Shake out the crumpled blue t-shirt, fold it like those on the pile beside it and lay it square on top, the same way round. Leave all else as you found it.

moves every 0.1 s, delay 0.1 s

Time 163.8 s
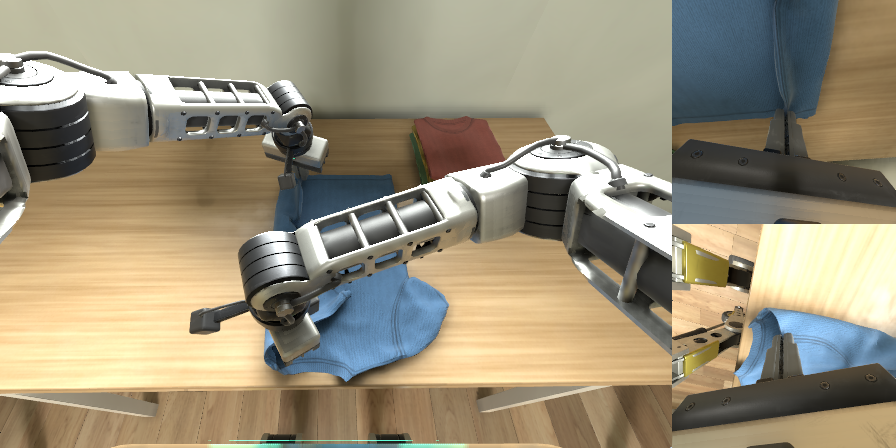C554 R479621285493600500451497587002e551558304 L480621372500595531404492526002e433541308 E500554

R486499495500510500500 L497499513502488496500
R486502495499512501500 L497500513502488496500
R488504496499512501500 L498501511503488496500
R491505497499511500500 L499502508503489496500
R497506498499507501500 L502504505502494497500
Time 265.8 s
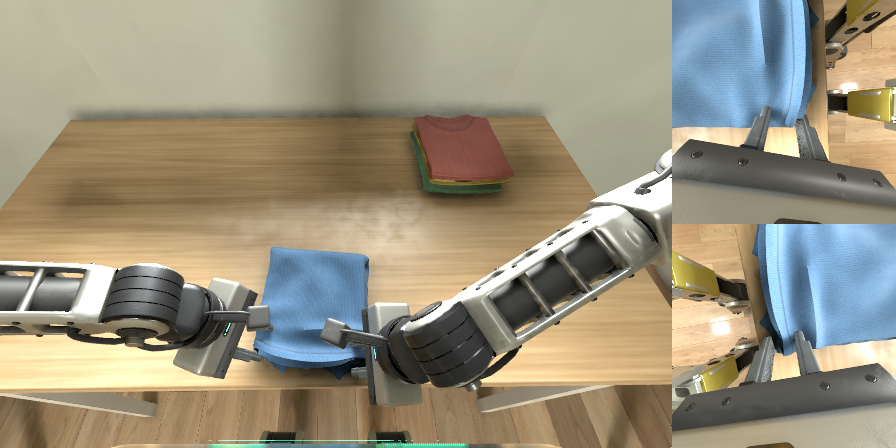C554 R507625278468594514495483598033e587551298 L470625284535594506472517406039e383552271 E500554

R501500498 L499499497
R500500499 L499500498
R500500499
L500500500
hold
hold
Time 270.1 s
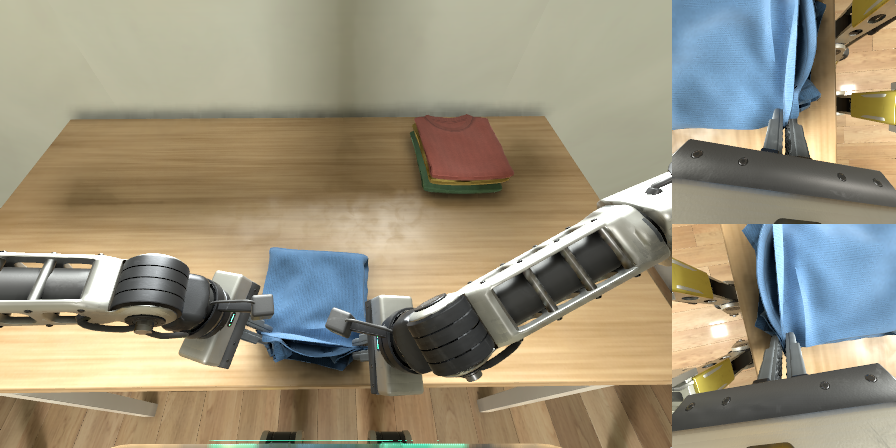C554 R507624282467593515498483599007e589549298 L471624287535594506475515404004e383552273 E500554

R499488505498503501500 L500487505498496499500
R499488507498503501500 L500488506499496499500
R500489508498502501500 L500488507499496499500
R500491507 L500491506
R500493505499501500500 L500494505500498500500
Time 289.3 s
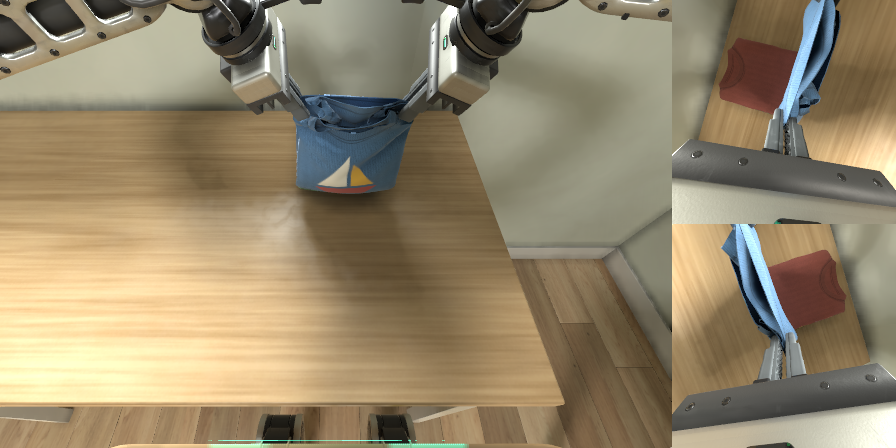C554 R524568351465588532513471595007e602515292 L487568351536588531511529405004e404530299 E500554

R500499516 L500498516
R500499516501501500500e493498505 L501499517502499500500
R501499517502501500500e493498505 L501499518
R501499518e493500505 L500499517
R501499517502500500500 L500499517502499500500
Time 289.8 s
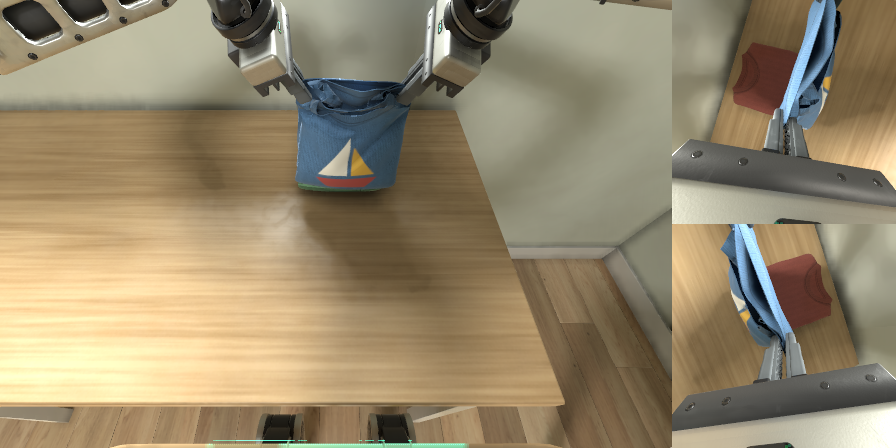C554 R524567360465587535514468594007e599515294 L487567361536587534512531406004e408530302 E500554

R500499514 L500499514
R500499510 L500499510
R500500505
L500500501
hold
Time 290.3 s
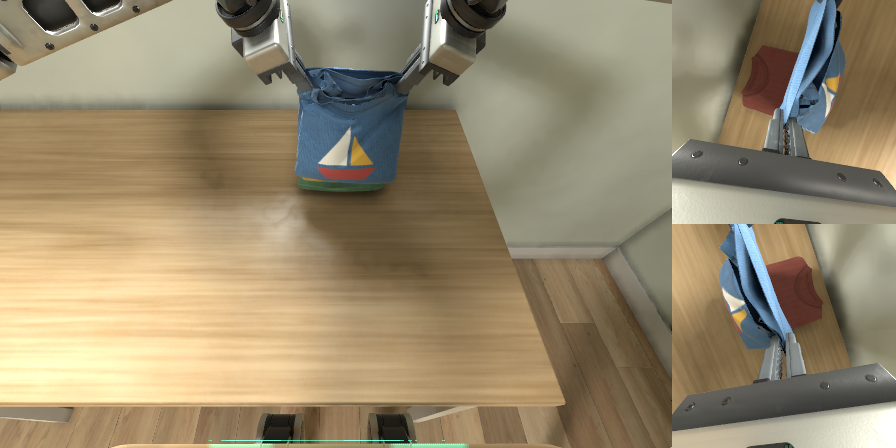C554 R524567366465587536514467593007e596515297 L487567366535587535512533406004e411530303 E500554

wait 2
R500500504501501500500 L499500504501500500500
R499500509502501500500 L499501508502499500500
R498502513 L499502513502499500500
R499503516502500499500 L498503516502499500500
R499504517503501499500 L498504516502498500500
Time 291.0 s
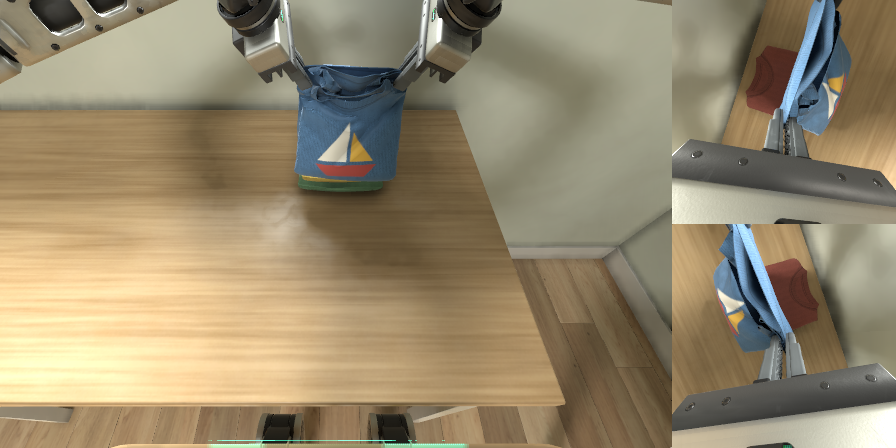C554 R523567370466586538515465593007e593516299 L487567370535586537513535407004e413530304 E500554

R498505516503501500500 L498505516503498500500
R498505516503501500500 L498505516503499500500
R498505516503501500500 L497505516503499500500
R498506515502501500500 L498506515503498500500
R498507515502501500500 L499507514503498500500
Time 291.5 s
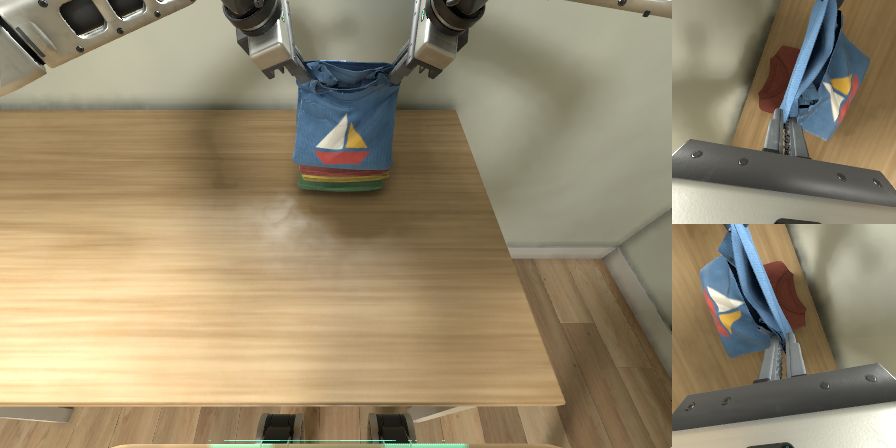C554 R522570378467584542516461591007e589518301 L486570378534584542515539409004e416532305 E500554

R499508515503501500500 L498508514503499500500
R499509515503500500500 L498509514502499500500
R498510514503500500500 L498510514502499500500
R498510513503501500500 L498510513503498500500
R499511513503501500500 L498511512503498500500
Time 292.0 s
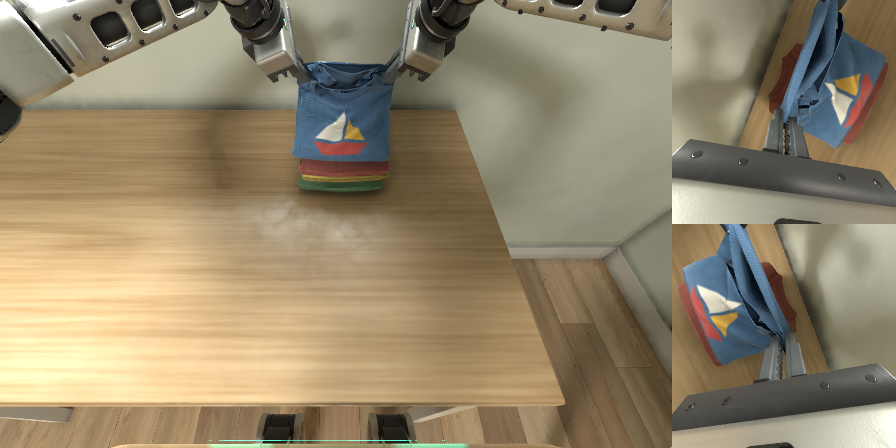C554 R521575387467582547517457588007e583523305 L484575387533582547517543411004e420535306 E500554

R499511512502501500500 L499512512503499500500
R499512511502501500500 L499512512503499500500
R498512511503501500500 L498512511503499500500
R498513510503501500500 L498513510502499500500
R498514510503501500500 L498514510502499500500
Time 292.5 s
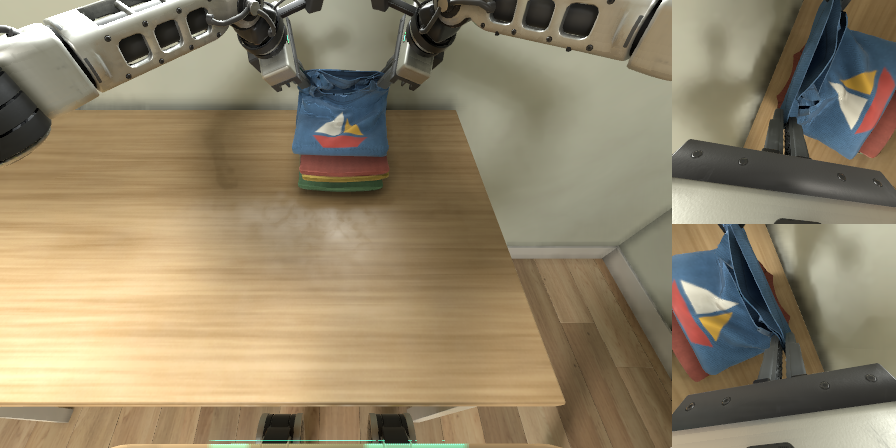C554 R521582394468580551519453586007e578528307 L484582393532580551519547414004e424538307 E500554

R499515510503501500500 L498514509503499500500
R499515509502501500500 L499514508503499500500
R499514508502501500500 L499514508503499500500
R499514507503501500500 L498514508502499500500
R499515507 L499515507502499500500
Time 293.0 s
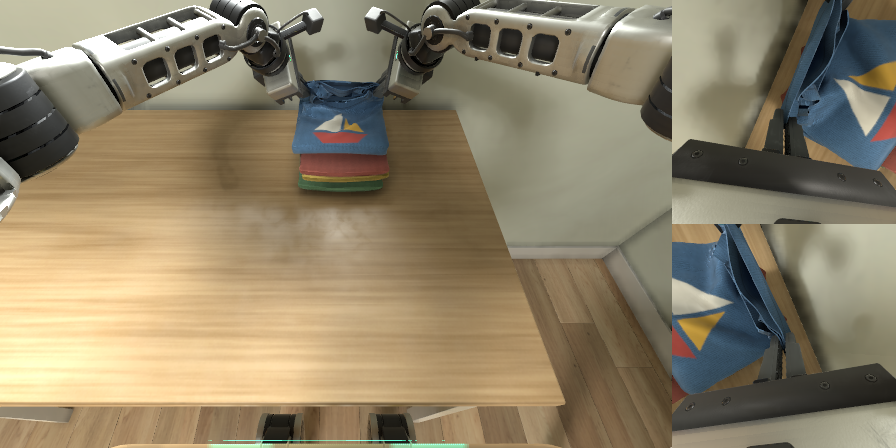C554 R520590398469577555520449584007e573533308 L483590398531577555521551417004e428542307 E500554

R499515506502501500500 L499515506502499500500
R499512504502501500500 L499512505502499500500
R500509503 L499509503
L500505501501499500500
hold
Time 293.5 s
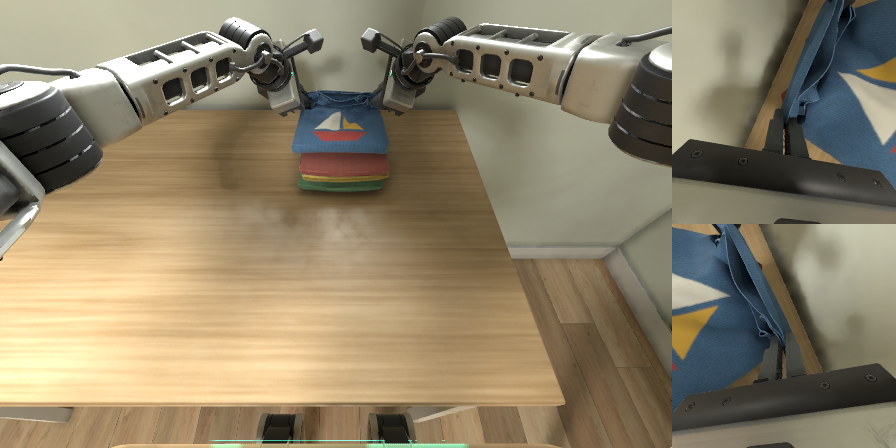C554 R519596401469576557521447582007e570537308 L483596401530576558522553418004e430545307 E500554

R500501500 L499500500
hold
hold
hold
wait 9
R500496498 L500495498499501500500
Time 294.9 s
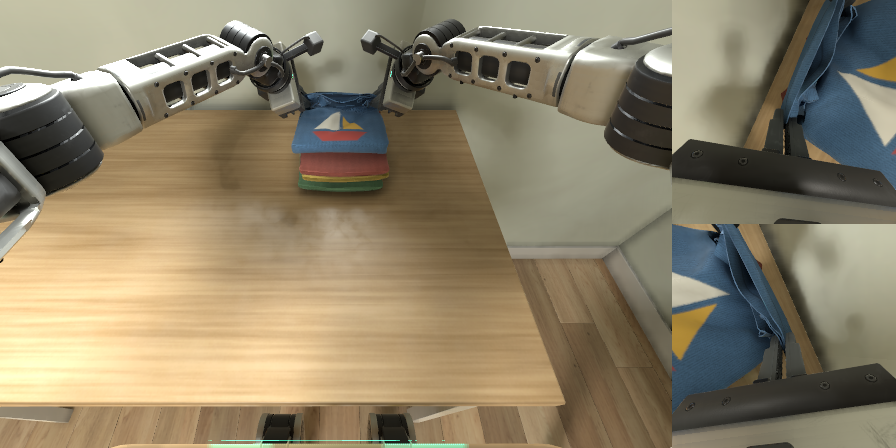C554 R519596401469576557521447582007e570537308 L482596401530576558522554419004e430545307 E500554

R500491495499500500500 L500490496
R500485492498499500500 L501485492498501500500
R501481490498499500500 L501482489498501500500
R501480488497499500500 L501480489498501500500
R501480488497499500500 L501480488497501500500
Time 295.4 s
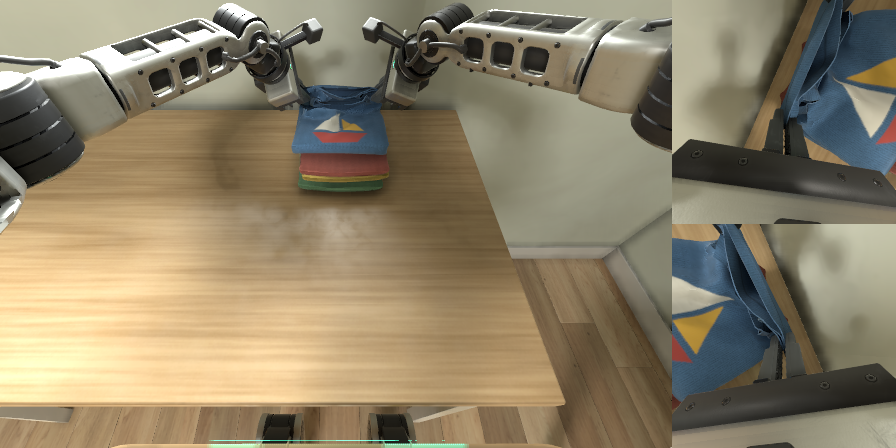C554 R520589397469577555521449584007e576531307 L483589397531577555521551417004e425541307 E500554

R501481487497498500500e511483498 L501481487496501500500
R501482486497499500500e509483498 L502481486496502500500
R501481485497499500500e511486496 L501482486497502500500
R501482484496499500500 L501482485497502500500
R501483485496499500500 L501483485496502500500
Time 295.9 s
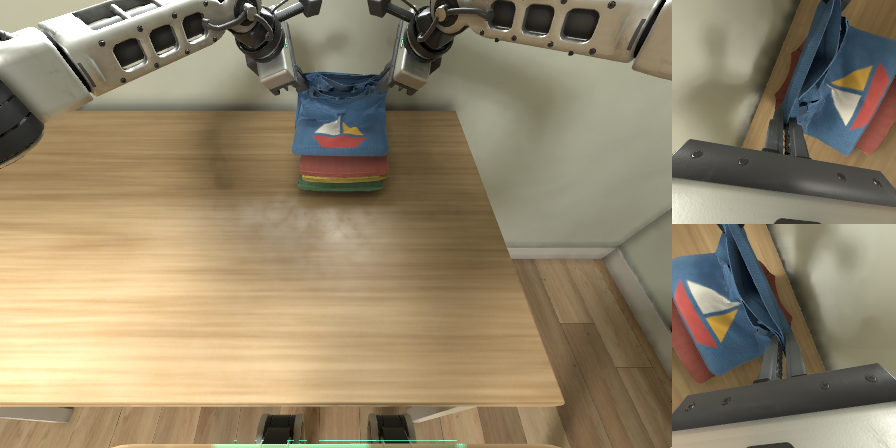C554 R520579389467580550519454587007e582523305 L483579389532581550518546413004e419536306 E500554

R501483484497498500500 L502483484496502500500
R502483484496499500500 L502483484496502500500
R502484483496499500500 L502484484496502500500
R502484483496499500500 L502484484496501500500
R502484482496499500500 L502484483496501500500
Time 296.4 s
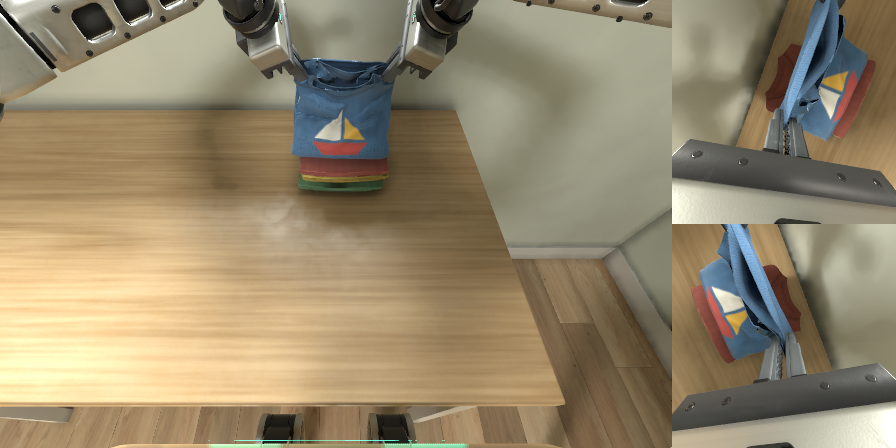C554 R521570380466584543517460590007e587517302 L484569381534584542515540409004e416531305 E500554

R502484482496498500500 L502484482497502500500
R502485482496498500500 L502484482496502500500
R502486481496499500500 L502486481496502500500
R502488480496499500500 L503488481496502500500
R502490479496498500500e505497497 L503491479496502500500e494491497
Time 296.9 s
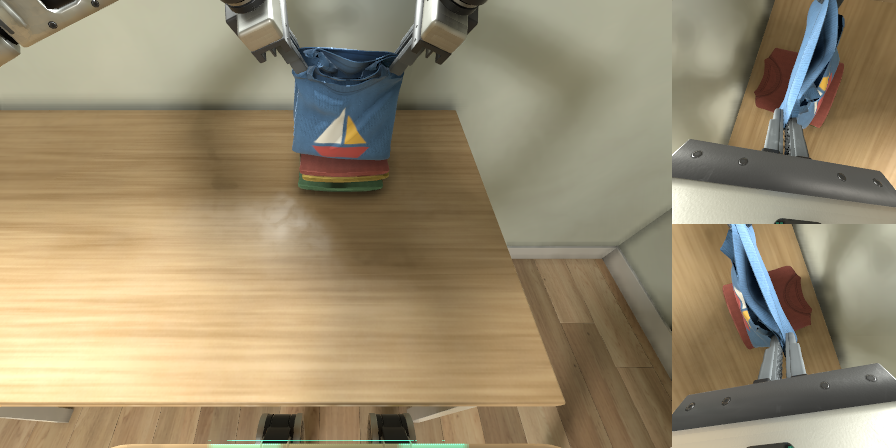C554 R522561370465586536515467593007e593513298 L485561370535587536512533407004e413527304 E500554

R503492477496498500500e510494492 L503492477495502500500
R504494477496499500500e511493491 L503494477495502500500
R503496477496499500500e510495492 L503496477496502500500
R502504480496498500500 L503503480497501500500
R502511484 L502510484497501500500
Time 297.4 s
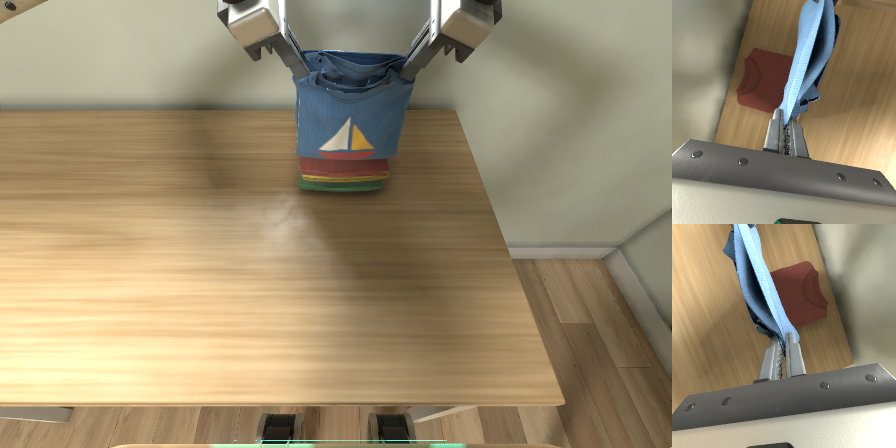C554 R524558357465589529512473596007e598511294 L487558358536589528509526404004e409525302 E500554

R501514488498499500500 L501514489
R501513493 L500513493
R500508497 L500508496
hold
L500501500499500500500
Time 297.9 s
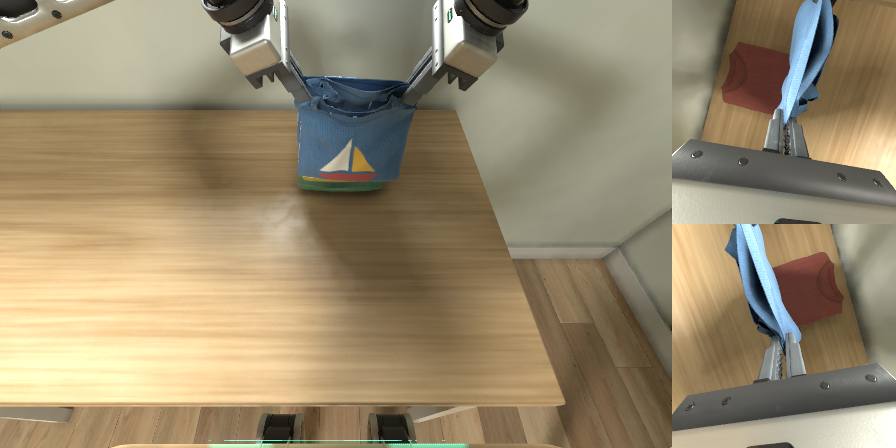C554 R524563353464589527511476596007e600513293 L488563353536589526508524403004e407527301 E500554

L500500500
R500500500
hold
hold
hold
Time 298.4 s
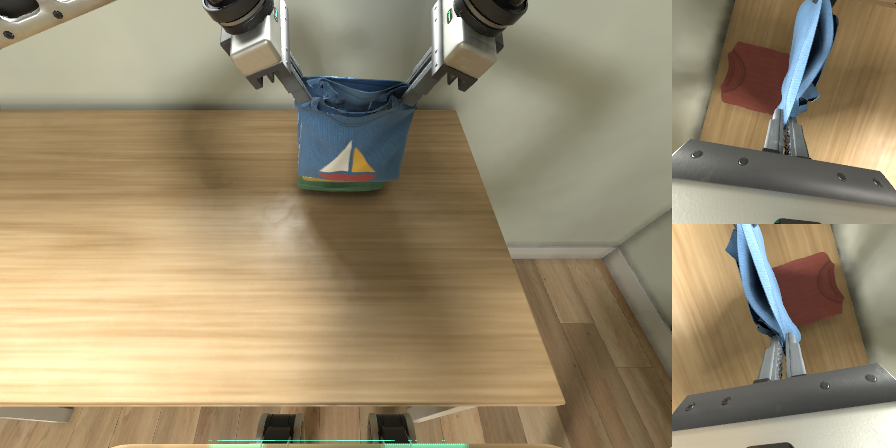C554 R524564353464589527511476596007e600513293 L488563353536590525508524403004e408527301 E500554

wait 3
R500501503 L500500503
R500502507 L500502507501500500500
R500503512 L500504512
R500504515501501500500 L500505515501499500500
R501504516 L500505516502499500500
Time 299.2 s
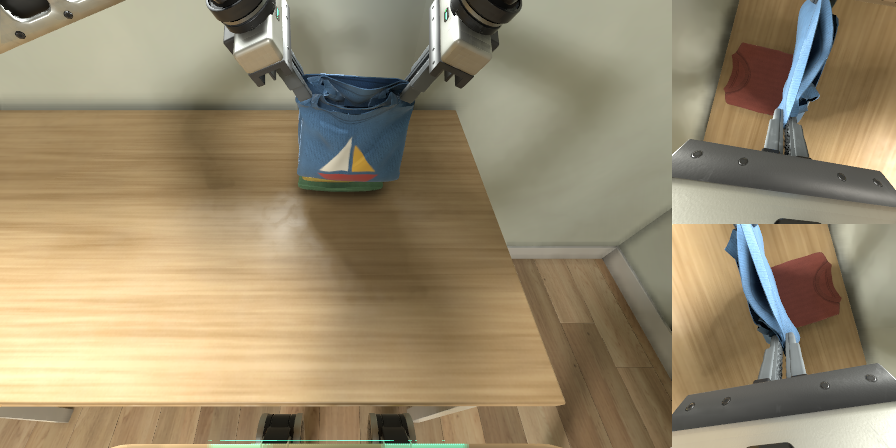C554 R524565358464589527512475596007e598514295 L488565358536589526509525404004e410528302 E500554

R501505516502500500500 L500505516
R500505516 L499505516
R500505516501501500500 L499505516501499500500
R500505516501501500500 L499505516502499500500
R500506516 L499506516502499500500
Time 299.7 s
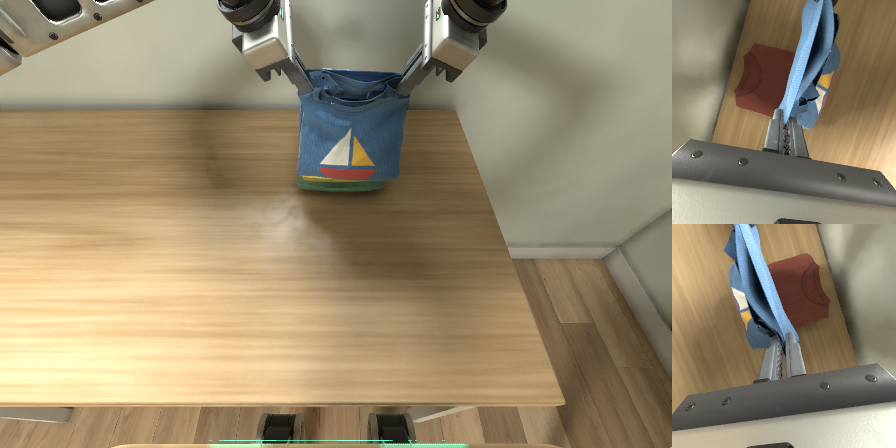C554 R524568367464589530512473596007e594516298 L487568367536589529510527404004e414529304 E500554

R499506516502500500500 L500506516
R499506516 L499506515501499500500
R498507515 L499506514502499500500
R498507515501501500500 L498507514
R498508514502501500500 L498508514501499500500
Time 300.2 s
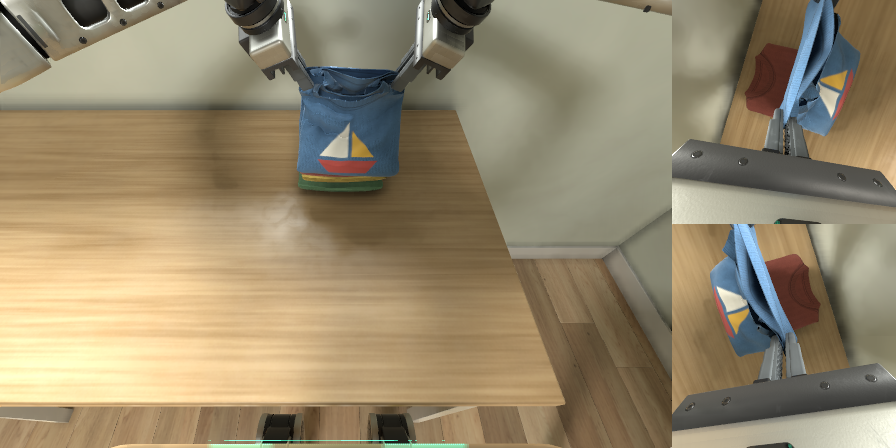C554 R523571375465588531513471595007e588519302 L487571375536588532511530405004e418531306 E500554

R499509514502500500500 L499509513502499500500
R499509513 L498510513502499500500
R498511513501500500500 L498511512
R497512512502501500500 L498512511501499500500
R498512511 L498512511502499500500
